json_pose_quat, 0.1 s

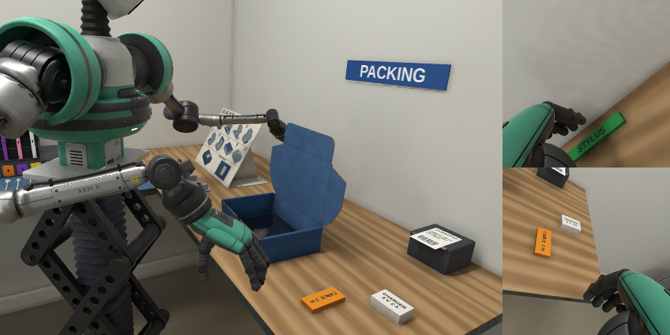R 402 -300 153, 0 0 -100, 98 17 0, 73, tips 15 3 125, 21 91 126, 4 91 125, -13 91 122, -27 93 108. L 468 612 102, -6 11 -99, -76 -65 -3, 96, tips 15 12 123, 21 -106 124, 4 -106 125, -12 -107 122, -28 -104 102. Base. Camera 507 -833 524, -13 94 -30, 99 15 4
{"right": {"position": [0.402, -0.300, 0.153], "rotation": [0.001, -0.643, -0.766, -0.001], "gripper": 0.073, "thumb": [0.015, 0.003, 0.125], "index": [0.021, 0.091, 0.126], "middle": [0.004, 0.091, 0.125], "ring": [-0.013, 0.091, 0.122], "little": [-0.027, 0.093, 0.108]}, "left": {"position": [0.468, 0.612, 0.102], "rotation": [0.039, -0.907, 0.416, 0.051], "gripper": 0.096, "thumb": [0.015, 0.012, 0.123], "index": [0.021, -0.106, 0.124], "middle": [0.004, -0.106, 0.125], "ring": [-0.012, -0.107, 0.122], "little": [-0.028, -0.104, 0.102]}, "base": [0.000, 0.000, 0.000]}

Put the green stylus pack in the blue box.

{"right": {"thumb": [0.015, 0.003, 0.124], "middle": [0.004, 0.090, 0.125], "ring": [-0.013, 0.092, 0.122]}, "left": {"position": [0.483, 0.636, 0.071], "rotation": [0.043, -0.907, 0.416, 0.048], "thumb": [0.015, 0.011, 0.124], "little": [-0.028, -0.105, 0.102]}}
